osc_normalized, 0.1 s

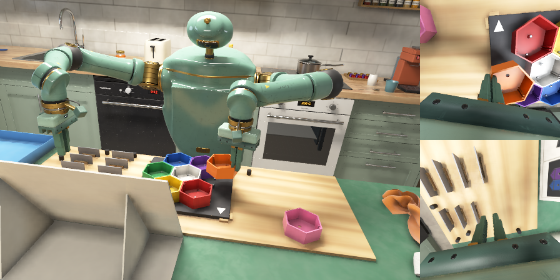R 567 -362 116, 0 1 -100, 100 0 0, 14. L 525 147 104, 0 1 -100, -28 -96 -1, 2. Base. Camera 1271 144 531, -90 -9 -42, -13 99 6

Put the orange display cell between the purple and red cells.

[0.000, 0.000, 0.000, 0.000, 0.000, 0.000, 0.75, -0.009, -0.027, -0.018, -0.007, 0.001, 0.115, 1.00, 0.000, 0.000, 0.000]
